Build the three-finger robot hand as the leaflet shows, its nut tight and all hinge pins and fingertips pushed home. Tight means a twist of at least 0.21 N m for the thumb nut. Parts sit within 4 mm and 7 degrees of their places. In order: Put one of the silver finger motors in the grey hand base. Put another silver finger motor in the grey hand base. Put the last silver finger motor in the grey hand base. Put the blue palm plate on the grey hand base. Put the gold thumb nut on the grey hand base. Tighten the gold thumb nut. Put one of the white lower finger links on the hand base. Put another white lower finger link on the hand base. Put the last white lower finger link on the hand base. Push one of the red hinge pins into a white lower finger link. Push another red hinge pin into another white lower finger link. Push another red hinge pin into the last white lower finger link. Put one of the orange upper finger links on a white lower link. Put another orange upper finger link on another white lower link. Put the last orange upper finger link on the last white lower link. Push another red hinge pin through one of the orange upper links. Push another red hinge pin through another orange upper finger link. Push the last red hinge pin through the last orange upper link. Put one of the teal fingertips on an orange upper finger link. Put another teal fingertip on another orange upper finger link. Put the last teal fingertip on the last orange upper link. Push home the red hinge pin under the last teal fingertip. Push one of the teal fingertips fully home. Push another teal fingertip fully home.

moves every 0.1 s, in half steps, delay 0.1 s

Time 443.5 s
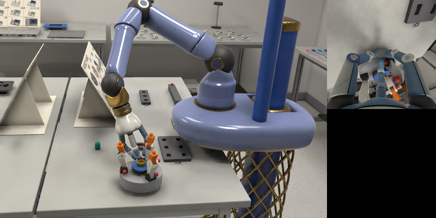C523 R486660531537592484584460463020t500482647i515508646m484510647e481555604

R496478570506504499500m499500500
R502480597511510496500m501496499
R506484615516516492500
R510488625524520490500m502497499
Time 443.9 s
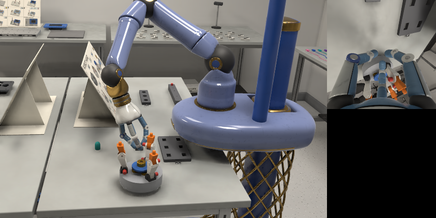C523 R486656547538592487581461457021t500482647i515509646m483511647e489549615

R512490626532524488500
R514492625539528488500
R513494627542532489500e532472514
R517496625542530491500
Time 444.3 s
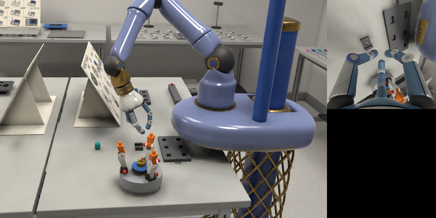C523 R489654573543590500568468434020t500482647i515509646m484509647e497542621

R520498626543530493500
R519498624544528495500
R515498626543528498500
R514500629544528499500
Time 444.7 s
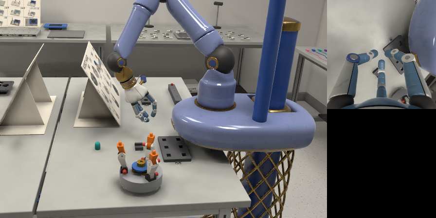C523 R492653599549586516550487415020t500482647i515509646m484509647e502537622

R517502634545528501500
R518502631545526501500e503502510
R521502632546526503500e503504512
R523502628545524505500e499506510
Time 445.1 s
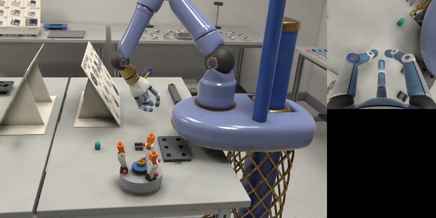C523 R496654626553579530532514406020t500482647i515509646m484509647e504537624

R527504626546524507500e495510510
R524506626547522509500e491514512
R522506627548520511500e490520515
R522506627548520513500e490524518
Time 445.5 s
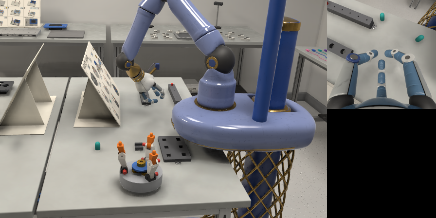C523 R501655652556570544514544411020t500482647i515509646m484509647e503540627

R523506628548518513500e487528522
R522506629547516516500
R522508629548516518500
R522510627548514518500
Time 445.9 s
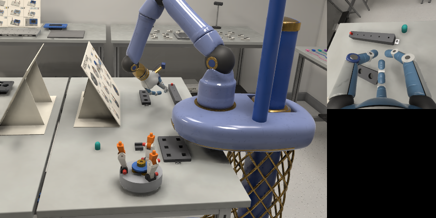C523 R506657679557560557496571429020t500482647i515509646m484509647e501546633

R520514630546512519500e484552535
R520516630542510519500e492554542
R520516626535508516500e498556543
R520518611526504512500
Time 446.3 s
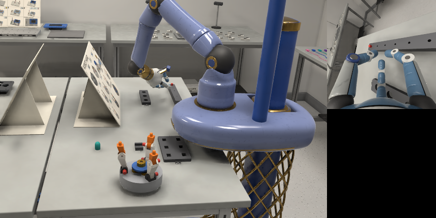C523 R510660706557548567480587454020t500482647i515509646m484509647e499557641

R522520599517500509500
R521522574510498505500
R516524551
R514522536
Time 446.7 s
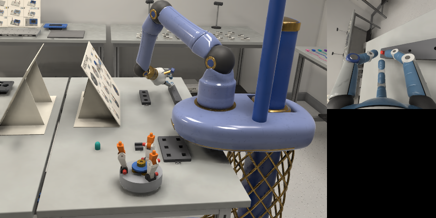C523 R515665724556544571475590464020t500482647i515509646m484509647e500566648

R516516527
R512510516
R505504509
R502504503
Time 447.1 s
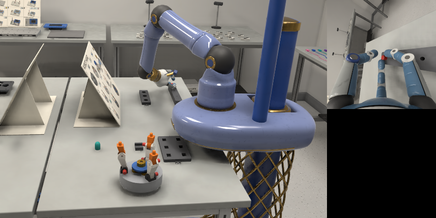C523 R517668729555543571475590464019t500482647i515507646m485508646e501569650

Ri500503501
hold
R500502500i501505501m500502501
hold
Ri501505501
Ri502506501
Rm499503501
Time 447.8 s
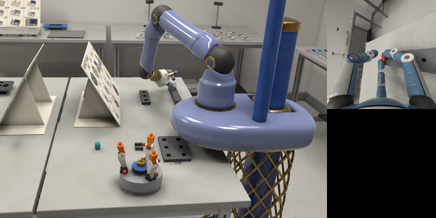C523 R518668729555543571475590464019t500482647i515508646m485509647e501569650

Ri502507501
R498502501
Ri502507502
Ri502507502
R498504501i502507502
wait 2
R498506501t500505500i496500500m504498500
R497510499i495499500
R498510501t500505500i495499500m505497500
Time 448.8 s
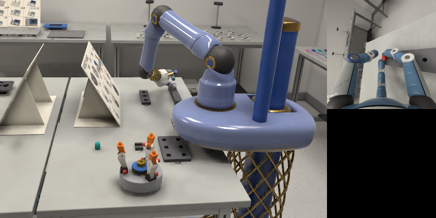C523 R517668729555543571475590464014t500485647i514505647m487507647e501569650

R498508501t500505500i494500500m505498500
Rt500505500i499503500m500502500
Rt500505500i499504500
R501502502t500505500
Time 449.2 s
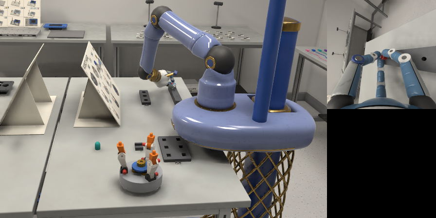C523 R517669729555543571475590464007t500491647i513503646m488504647e501569650

R500498500t500502500i497503500m502501500
R500484500t500503498i493500498m507499498
R500468500t500505496i489497495m511495495
R500456496t500506495i487495493m513494493
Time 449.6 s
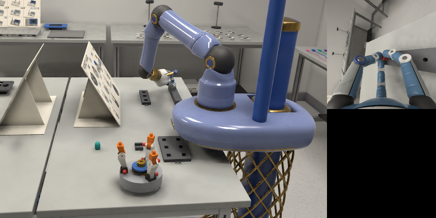C523 R517665730555543571475590464004t500495645i512504647m488505647e502567649

R498450489t500505497e513458490
R493444469501502502500
R490440445503504505500
R484440414504506511500t500504498
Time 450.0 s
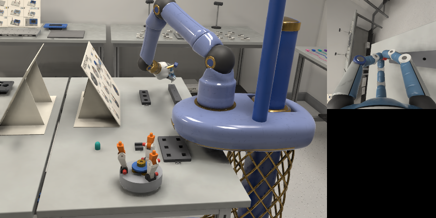C523 R516654723555544571473590465003t500496644i511504646m489505646e503555644

R480444393506508517500
R478452382508510525500
R477462376511514533500e518432436
R478470373511518538500i488497494
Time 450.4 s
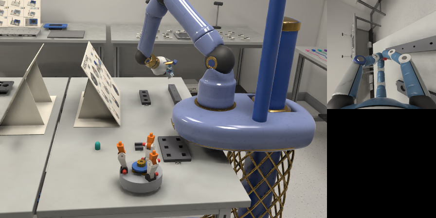C523 R511644700550549571455585473003t500496644i511504646m489505646e506539630

R477474372512522539500
R477476372510522540500
R476478370510522540500t500503498m513496493
R477480372509524542500
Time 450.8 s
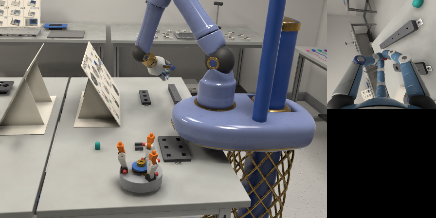C523 R506639673544557569429570487003t500496644i511504646m489505646e510528616

R478482371508526540500
R481484371508526540500
R481484371508526540500
R478484371505526539500e530476452
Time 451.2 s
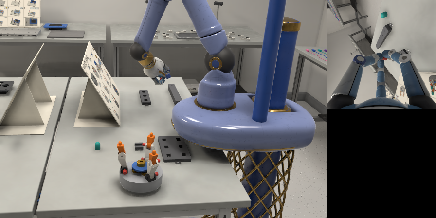C523 R501635647537565566411546505003t500496644i511504646m489505646e516521603

R477484369505528539500i487497494e528480457
R477486369503530540500t500503499
R476488367502530538500
R475492368501530537500
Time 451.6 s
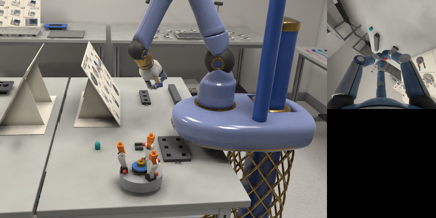C523 R496632620530572562405519524003t500496645i511504646m489505646e521518593

R475492368501530537500
R476492370499530538500
R476492370499532538500
R477494369498534536500
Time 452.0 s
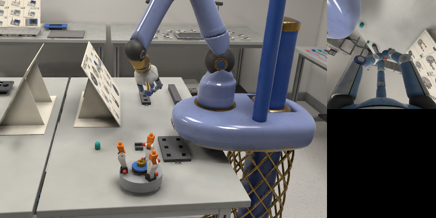C523 R491629593522579558410493544003t500496645i511504646m489505646e522518585

R479496372497532534500
R479496368497532537500
R480496365496532535500e476518461
R479496363495534534500
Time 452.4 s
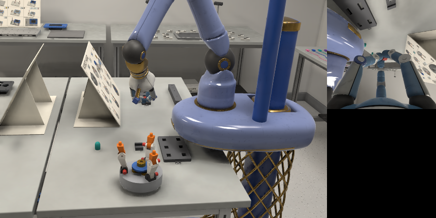C523 R486628566514584553427472562003t500496645i511504646m489505646e518520577

R480500370495536534500
R480502370493536535500i487498494
R477504369492534533500t500502499
R476506370491534531500m513497494
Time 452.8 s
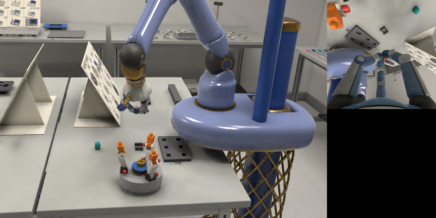C523 R482627540506588547452461579003t500496645i511504646m489505646e513526566

R476508370491536531500
R475508368491532528500e479548431
R473510369491528524500m514497493e480556428
R474516375492522519500e483564424
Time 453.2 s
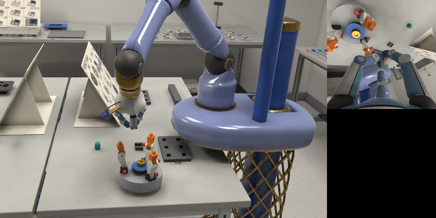C523 R477629513499591542480458589003t500496645i511504646m489505646e509536551

R480522386495516515500e488568426
R486528403495510510500i486498493
R490534425
R492542456
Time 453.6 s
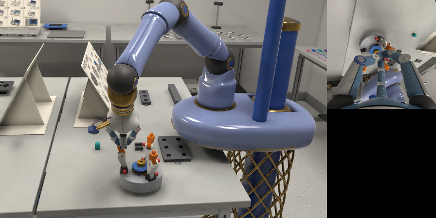C523 R474634493497591540490460591003t500496645i511504646m489505646e507550537

R495552480499500503500
R499554498
R500550507
R499536514t500501499
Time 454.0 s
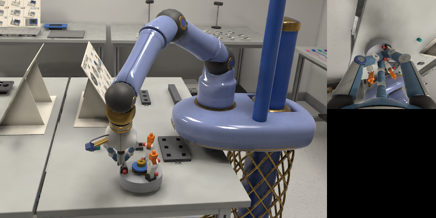C523 R473644492496591540491459591003t500496645i511504646m489505646e506556533

R500524519
R501512513m514496493
R501504506
hold
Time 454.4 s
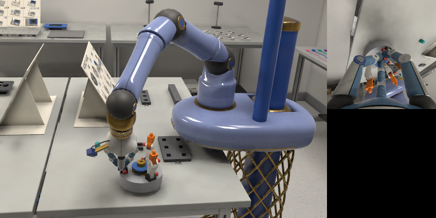C523 R473648494495591540491460591003t500496644i511504646m489505646e505555534

R499500503
hold
Rt500501500
hold
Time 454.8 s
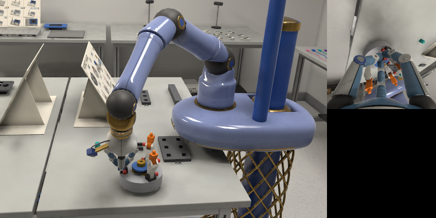C523 R473648495495592540491460591003t500496644i511504646m489505646e505555535

hold
R501498506497502499500
R501498513
R501498513497502499500
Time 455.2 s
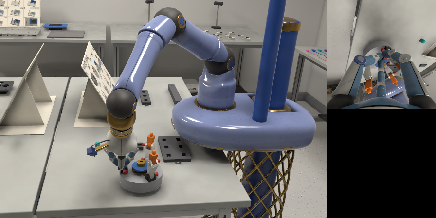C523 R473648496496592539491461592003t500496645i511504646m489505646e505553536

hold
R501498502
hold
R499500503
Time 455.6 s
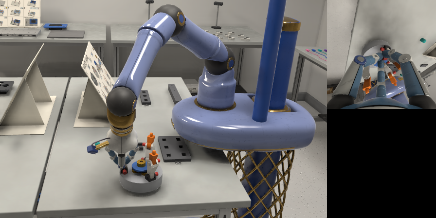C523 R474648497496592538492461592003t500496645i511504646m489505646e505552537

Ri486499493
hold
hold
hold
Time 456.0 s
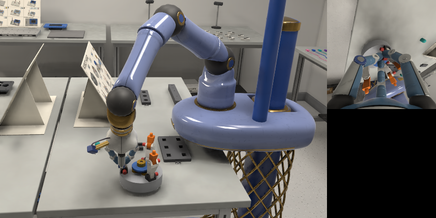C523 R474648497496592538492461592003t500496645i511504646m489505646e505552537

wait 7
R500498512
R499498522
R498500520
R498500508
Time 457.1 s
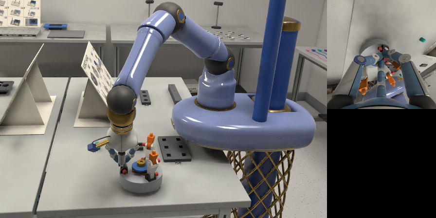C523 R473648500496592538492462592003t500496645i511504646m489505646e505550539

hold
Rm515496492
hold
hold
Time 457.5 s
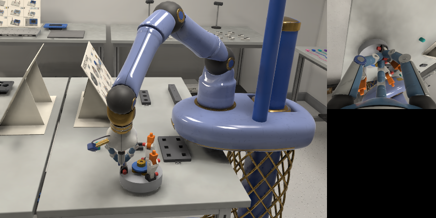C523 R473648500496592538492461592003t500496645i511504646m489505646e505550539

Rt500501500i489498495m512497494
Rt500501500i495500498m505499498
Rt500499500i500501500m499500500
Ri501501500m499501500
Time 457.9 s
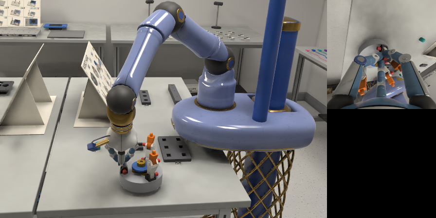C523 R473648500496592538492461592004t500495645i512504646m488505647e505550539

Rt500497500i501501500m499501500
Rt500497500i502501500m499501500
Rt500493500i504503499m496503499
Rt500491501i504504500m496503500
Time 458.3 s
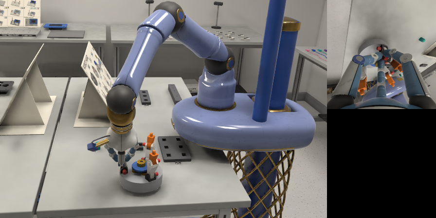C523 R473648500496592538492461592010t500492645i514505646m486506646e505550539

Rt500491501i503504500m497503500
Rt500494501i500502501m500501500
Rt500497501
R502500492m501500500
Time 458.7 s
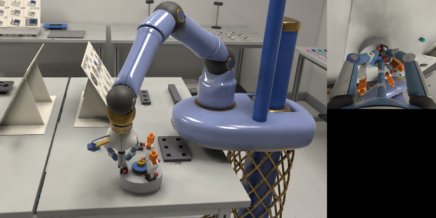C523 R473648500496592538492461592020t500483646i517509646m484509646e505550539

R500498481i499500500
R498498473e493522488
R492500475e493526488
R484502484
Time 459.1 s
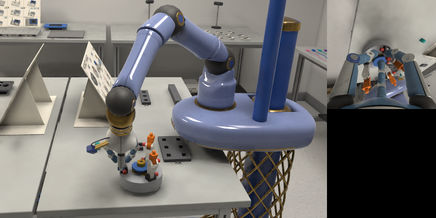C523 R473648495496592539492461592020t500482647i516509647m484509646e504554536

R480502493
R484500505
R493500516
R500500519
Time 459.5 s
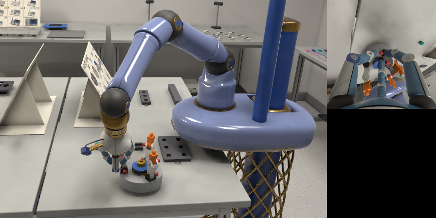C523 R470648496497592538492461592020t500482647i516509647m484509646e503555536

R500500519
R498500513
R498498508
R500498504
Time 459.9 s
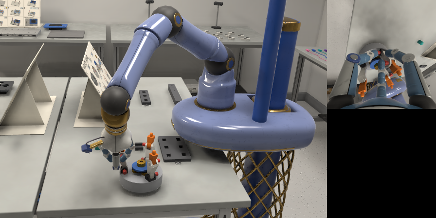C523 R469648498496592538492461592020t500482647i516509647m484509646e503554538

hold
hold
hold
Rm500502501
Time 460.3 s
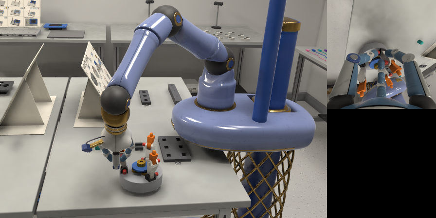C523 R470648499496592538492461592019t500482647i516509647m485508646e503553538

hold
Rm499502501
hold
Rm499503501
hold
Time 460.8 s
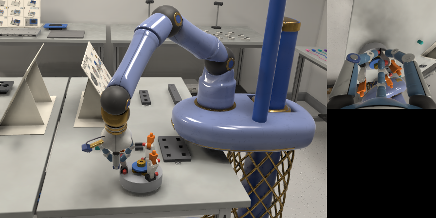C523 R470648499496592538492461592019t500482647i516509647m485508647e503553538

R503502493
R510508478
R514526473502498499500
R513554478503496501500m500499499
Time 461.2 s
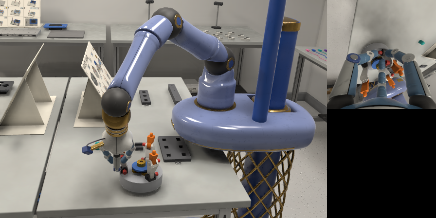C523 R471650495497592539491461592021t500482647i516509647m484511647e503557535

R507562491501496502500
R503550501
R499528505
R499514505
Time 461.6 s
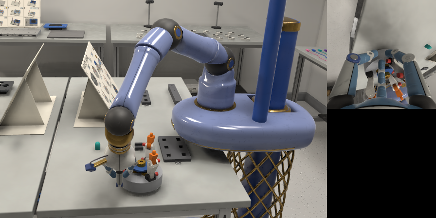C523 R472661495495592540490460591020t500482647i516509647m485509646e503562532

hold
R501500502
hold
hold
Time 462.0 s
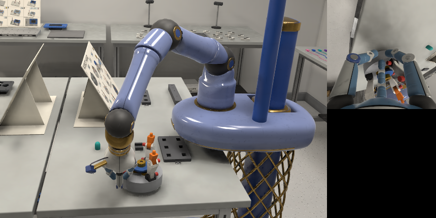C523 R472661495495592539490460591020t500482647i516509647m485509646e503562532

hold
R500498507
R499498514
R499498517
R499498517
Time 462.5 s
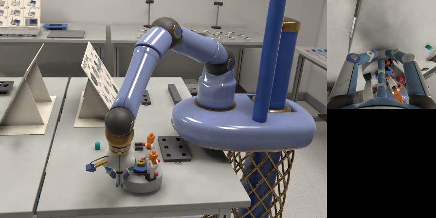C523 R472661497495592539490460591020t500482647i516509647m485509646e502560533

R498498513
hold
hold
Rm500503501
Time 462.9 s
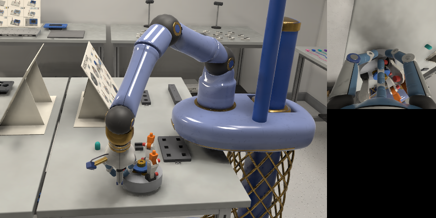C523 R472661499495592539490460591019t500482647i516509647m485507646e502559534

R499500503
Rm499503502
Rm499504502
Rm499505502
hold
Rm499506501
hold
Rm499507501
hold
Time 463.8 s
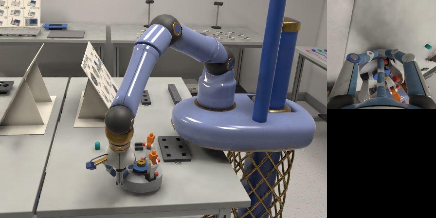C523 R472661498495592539490460591019t500482647i516509647m485507646e502559534

Rm498507502
Rm498508502
hold
hold
Rm498509502
hold
hold
Rm498510502
hold
hold
Rm497510502
Rm497511502
hold
Rm497511503
hold
Rm497511503
hold
Rm497512502
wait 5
Rm497512503
hold
Rm496513503
hold
hold
hold
Rm496513502
hold
hold
hold
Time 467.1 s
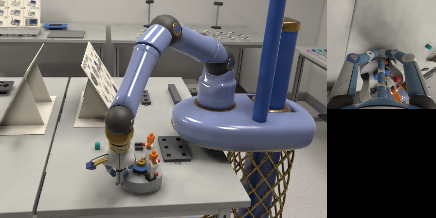C523 R472661498495592539490461591020t500482647i516509647m485509646e502559534

hold
Rm496514503
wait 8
R501482502t500497500i503502500m493516502e497494507
R501458497t500493500i505503500m489518502
R500430500t500494500i505503500m489517501
R499408503m494503500
